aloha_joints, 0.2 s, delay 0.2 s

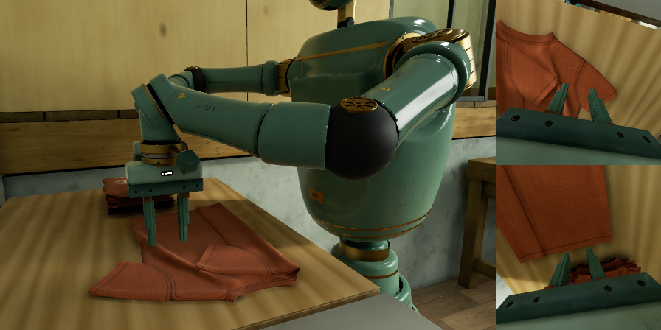R joints 101 42 -104 103 -119 92 -57, 493 -199 881, -1 0 -100, 100 0 -1, 31. L joints 78 28 -69 90 113 -124 9, 536 144 890, 1 1 -100, 100 -1 1, 38. Torso joints 279. Base. Camera 623 689 1111, -38 -90 -19, -92 39 -1
[1.359, 0.491, -1.202, 1.566, 1.971, -2.165, 0.160, 0.35, 1.762, 0.732, -1.815, 1.792, -2.083, 1.609, -0.987, 0.28, 0.279, 0.000, 0.000, 0.000]

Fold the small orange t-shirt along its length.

[1.381, 0.266, -1.144, 1.102, 1.817, -2.090, -0.123, 0.33, 1.731, 0.638, -1.812, 1.570, -2.049, 1.580, -1.102, 0.28, 0.279, 0.000, 0.000, 0.000]
